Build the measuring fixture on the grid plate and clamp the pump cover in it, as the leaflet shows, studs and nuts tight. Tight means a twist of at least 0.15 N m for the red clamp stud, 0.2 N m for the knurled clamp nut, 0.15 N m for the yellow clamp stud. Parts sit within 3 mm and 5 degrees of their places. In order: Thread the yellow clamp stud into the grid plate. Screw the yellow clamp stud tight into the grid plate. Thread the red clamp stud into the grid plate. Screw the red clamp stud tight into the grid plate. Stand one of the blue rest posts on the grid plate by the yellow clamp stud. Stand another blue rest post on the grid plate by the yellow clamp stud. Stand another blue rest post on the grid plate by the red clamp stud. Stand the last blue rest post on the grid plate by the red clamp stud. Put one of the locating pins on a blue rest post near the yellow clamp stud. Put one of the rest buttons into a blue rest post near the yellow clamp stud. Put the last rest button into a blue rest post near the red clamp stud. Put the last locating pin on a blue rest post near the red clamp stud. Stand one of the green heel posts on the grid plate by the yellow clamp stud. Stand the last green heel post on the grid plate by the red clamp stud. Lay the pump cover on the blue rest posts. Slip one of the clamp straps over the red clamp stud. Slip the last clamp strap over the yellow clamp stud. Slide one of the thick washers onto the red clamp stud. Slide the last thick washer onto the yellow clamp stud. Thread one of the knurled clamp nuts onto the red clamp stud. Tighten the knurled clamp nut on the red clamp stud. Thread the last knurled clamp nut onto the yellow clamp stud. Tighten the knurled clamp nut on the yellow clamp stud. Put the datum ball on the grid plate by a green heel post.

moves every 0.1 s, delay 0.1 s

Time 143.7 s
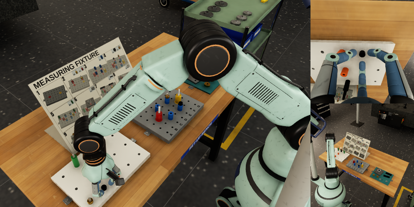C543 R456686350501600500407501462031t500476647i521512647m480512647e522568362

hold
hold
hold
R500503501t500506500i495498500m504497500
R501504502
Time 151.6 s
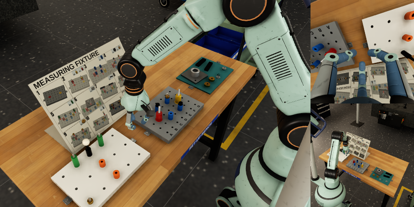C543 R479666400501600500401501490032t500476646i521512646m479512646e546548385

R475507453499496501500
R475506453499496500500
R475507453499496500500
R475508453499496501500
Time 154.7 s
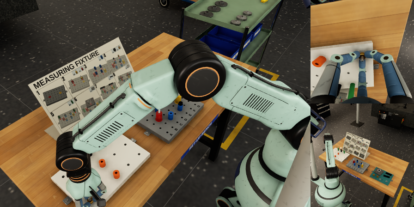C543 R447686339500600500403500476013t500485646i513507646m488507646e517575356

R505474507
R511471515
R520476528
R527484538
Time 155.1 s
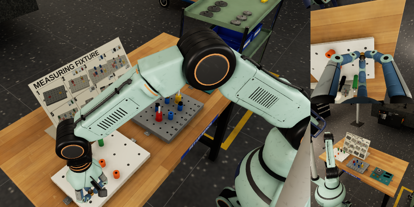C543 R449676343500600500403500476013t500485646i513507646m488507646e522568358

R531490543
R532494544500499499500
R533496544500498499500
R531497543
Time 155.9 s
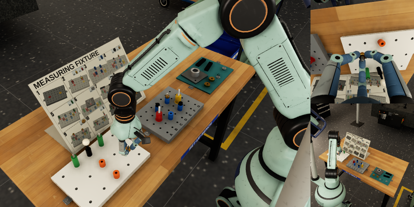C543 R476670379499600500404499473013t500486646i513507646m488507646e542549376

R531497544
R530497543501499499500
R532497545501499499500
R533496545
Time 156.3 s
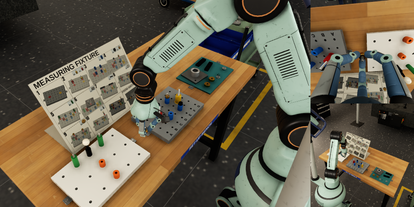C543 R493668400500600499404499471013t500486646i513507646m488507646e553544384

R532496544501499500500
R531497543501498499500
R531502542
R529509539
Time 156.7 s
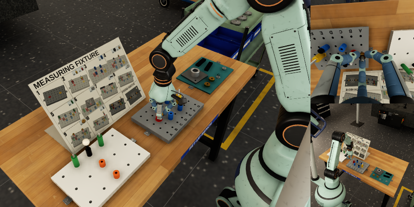C543 R507667419500600499405499469013t500486646i513507646m488507646e560542390

R519517527
R509521515
R503516506
R500508502
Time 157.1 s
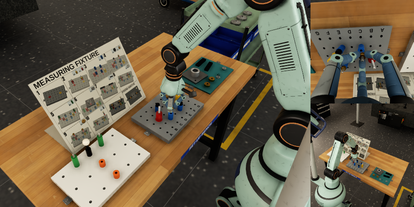C543 R514673429500600499405500468013t500486646i513507646m488507646e559544395

R500503500
hold
hold
hold
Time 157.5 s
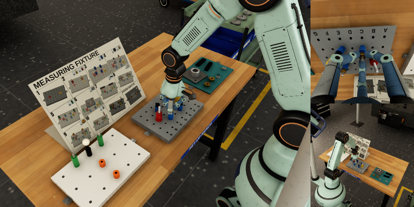C543 R515675430500600500405500469013t500486646i513507646m488507646e557545396

hold
R500501500
R500503500
R500505500
R500505500
R500505500
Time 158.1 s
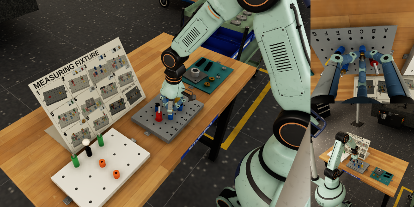C543 R515676430500600500405500469013t500486646i513507646m488507646e557546396

R500505500
R500505500
R500505500
R500505500
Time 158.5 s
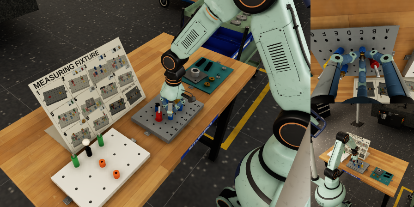C543 R514679430500600500405500469013t500486646i513507646m488507646e555547397

R500505500
R500500500
hold
hold
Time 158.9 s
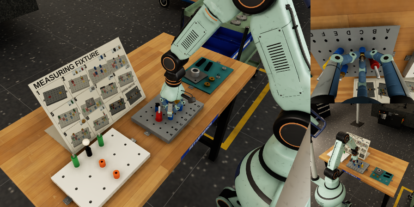C543 R514679430500600500405500469013t500486646i513507646m488507646e555547397

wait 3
Ri491495495m509494495
R500500500t500503499i496498498m504497498
R500499500t500499500i501500500m500501500
R500498500t500498500i502501500m498501500
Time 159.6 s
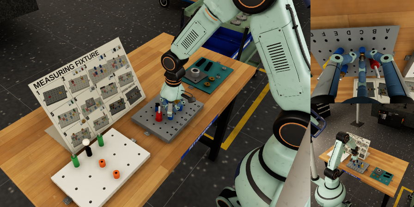C543 R514679430500600500405500469014t500485646i513508646m487507646e555547397

R500496500t500496500i503502500m496502500
R499489500t500491500i507504500m492505500
R496480498
R486471492
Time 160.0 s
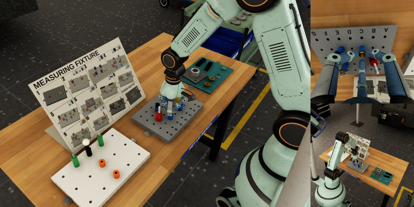C543 R514674429500600500405500469029t500477646i519511646m481511646e558545395

R475468486500498500500
R464478481500496500500m499500500
R456490478499494500500
R452497476499491500500
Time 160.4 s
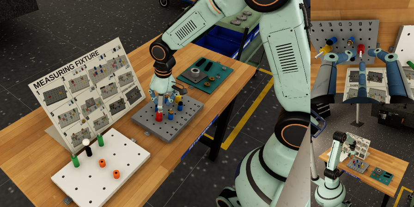C543 R502664423500600501406500465033t500475646i521512646m479513646e558543391

R453500476500490501500
R454501476500490501500
R455501476499489501500
R454501475499489501500
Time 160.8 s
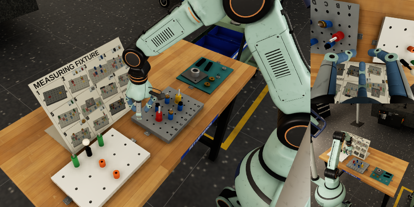C543 R481664413500600500413501451033t500475646i521512646m479512646e547548389

R453502474500490501500
R453504474500491501500
R454507475500492500500
R457515477500494500500
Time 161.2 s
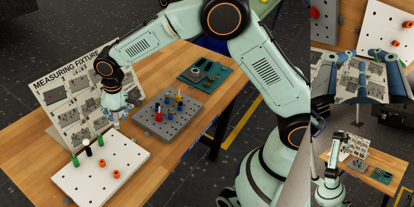C543 R461665402500600500421500439033t500475646i521512646m479512646e535557386

R462523481
R476526488
R489525495
R497516499
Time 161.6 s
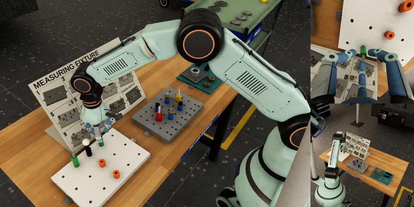C543 R447675395501600500423501436033t500475646i521512646m479512646e523570383

R499507500
hold
R500501500
hold
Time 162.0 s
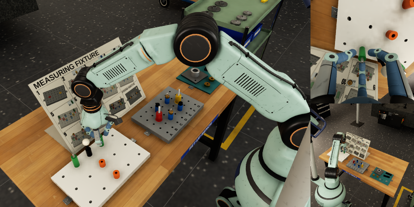C543 R447678395500600500423500436033t500475646i521512646m479512646e521573383

hold
R501502500t500504500i496498500m504498500
R501503500
Rt500504500m504498500
R500501500t500504500i496498500m504498500
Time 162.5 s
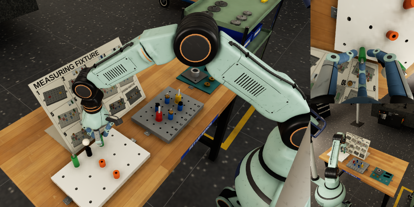C543 R447679395500600500423500436027t500478646i519511646m481511646e521573383

Rt500504500i496498500m504498500
Rt500504500i496498500m504498500
Rt500504500i496498500m504497500
Rt500504500i496498500m504497500
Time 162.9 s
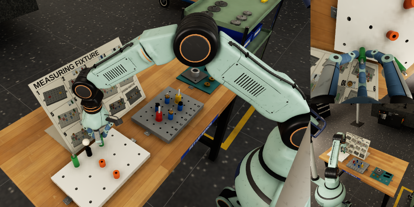C543 R447679395500600500423500436017t500484647i514508647m486508647e521573383

Rt500501500i498499499m502499499
Rt500503498i494497497m506497496
R500497500t500507496i490494494m510494494
R500492500t500508496i489494494m511494494
R501485500
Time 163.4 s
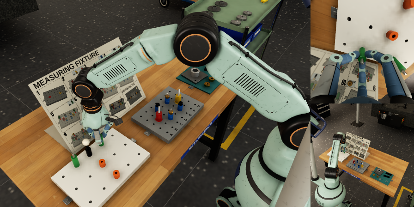C543 R447678395500600500423500436015t500484646i514508646m486508646e521572383

R502480501
R506474505
R513469511
R523470521499499500500t500506498i492495496m509495496
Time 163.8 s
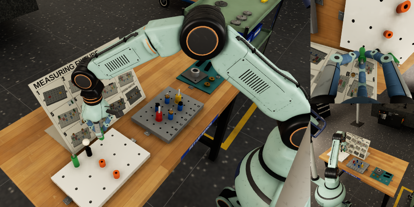C543 R449669397500600500423500436015t500484646i513508646m486508646e524568383

R532477528t500505498i493496497m507496497
R537484532500498500500
R538489532t500506497i492496496m508496496
R539491533500498499500t500507497i491495495m510495495
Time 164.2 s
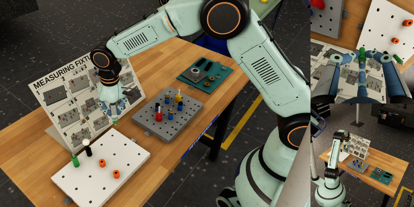C543 R465659410499600500425499434015t500484646i514508646m486508646e538555388

R540492534500497499500t500507496i490494494m511494494
R540493534500497500500
R541493534500497500500i490495495
R540493533501497499500
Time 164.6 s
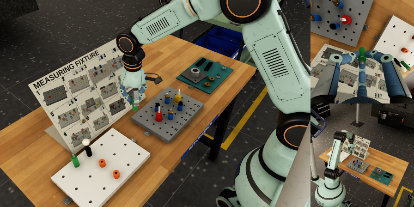C543 R480656423499600499427498431015t500484646i513507646m487508646e547549391

R540493533501497499500
R539493533500498499500
R540493534500498499500
R539493533500497499500
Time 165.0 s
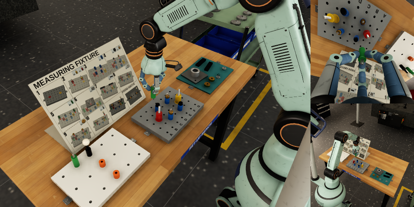C543 R498653437499600499430499429015t500484646i513507646m487508646e557545394

R538494531501497499500
R540497533
R540501533500499500500
R537512532500499500500
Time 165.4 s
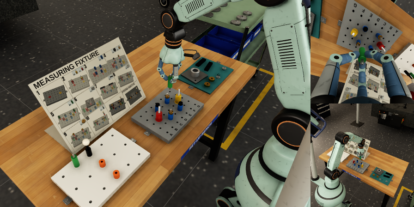C543 R518652453499600499433499426015t500484646i513507646m487508646e566542397

R533524529
R524536520
R516543512
R508538506
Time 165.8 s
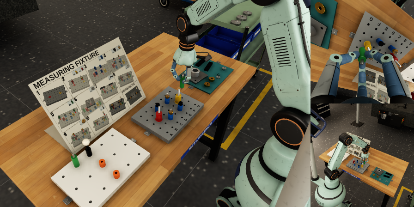C543 R529666462499600499433499426015t500484646i513507646m487508646e565547407

R503529502
R500517500
R500508500
hold
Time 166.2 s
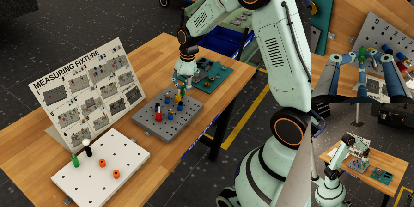C543 R530674462500600499433499426015t500484646i513507646m487508646e563550410

R500501500
hold
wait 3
R499500499
R499501499
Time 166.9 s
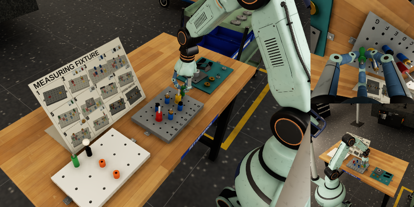C543 R530675462500600500433499426015t500484646i513507646m487508646e562550411

R499503499
R500504499
R500504500
R500504500
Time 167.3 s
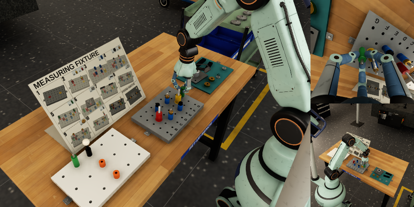C543 R529676462500600500433499426015t500484646i513507646m487508646e562551411

R500505500
R500505500
R500505500
R500504500
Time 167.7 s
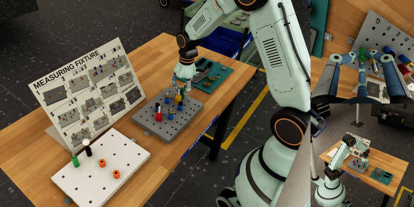C543 R529678462500600499433499426015t500484646i513507646m487508646e561552412

R500504500
R500504500
hold
hold
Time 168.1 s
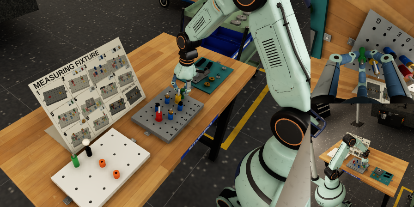C543 R529679462499600500433499426015t500484646i514507646m487507646e561552413

Rt500503499i495498498m505497498
R500502500t500500501i499500500m500500501
R500501500t500498500i502501500m498501500
R500499499t500496500i503502500m497502500
R500490499t500493500i507504500m493504500
R498479498t500493500i507504500m493504500
R492468492i505503500m495503500
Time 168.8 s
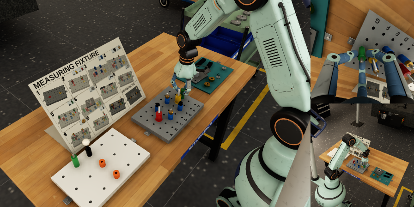C543 R529676462499600500433499426026t500478646i518510646m482510646e561551412

R484461485t500498500
R475464478500501500500
R468473472500502500500
R465481469500504500500
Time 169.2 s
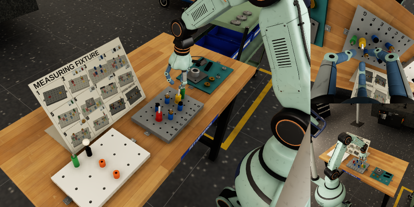C543 R521661454499600500432500427034t500475646i522512646m478512646e564545402

R464487467499506500500
R462492465499507500500
R462497465499507500500
R462499464499507500500
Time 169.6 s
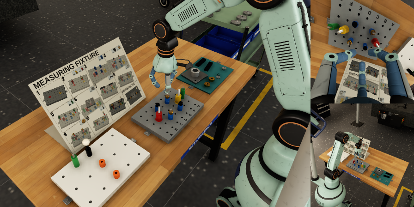C543 R505656440500600500426500433034t500475646i522512646m478512646e561543395

R461499465500508500500
R462500466500509501500
R462501465499509501500
R462501464499509501500
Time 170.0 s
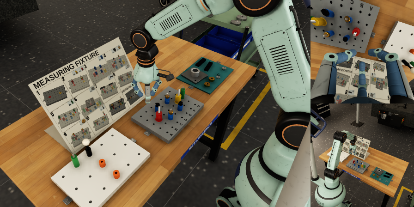C543 R488656425500600500418500443034t500475646i522512646m478512646e553546391

R462501465499509501500
R461500464500508500500
R461499465500508500500
R461500464499509501500
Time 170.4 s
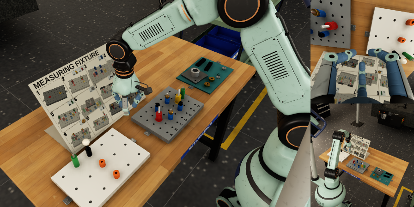C543 R468656407501600501410501456034t500475646i522512646m478512646e541552386

R462501464499508501500
R462501464500507501500
R461501464500507501500
R461503465499506500500
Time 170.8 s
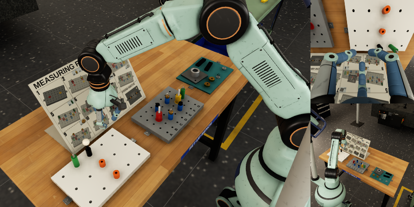C543 R454656394500600500406500465034t500475646i522512646m478512646e533557382

R461505466499505500500
R462512467500504501500
R465520469
R471532474
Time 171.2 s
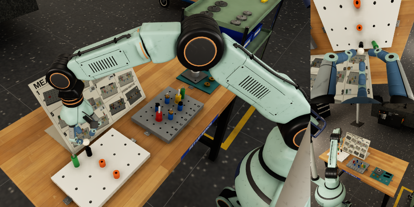C543 R435661378501600500404501472034t500475646i522512646m478512646e518575374

R480539482
R488538490
R496529497
R499518499
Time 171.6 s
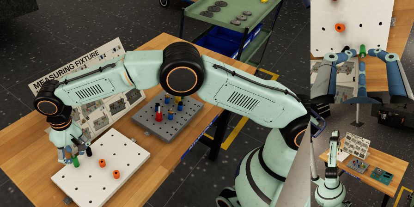C543 R429676372500600500404500472034t500475646i522512646m478512646e511587371

R500507500
R500503500
hold
hold
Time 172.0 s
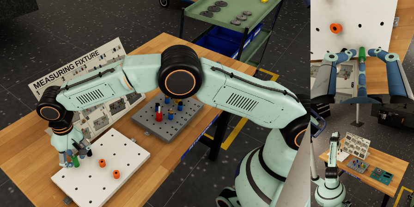C543 R429678372500600500404500472034t500475646i522512646m478512646e511587371

hold
R500501501t500504500i496498500m504498500
R500502501
R500502500m504498500
Rt500504500i496498500m504498500
R500501500m504498500
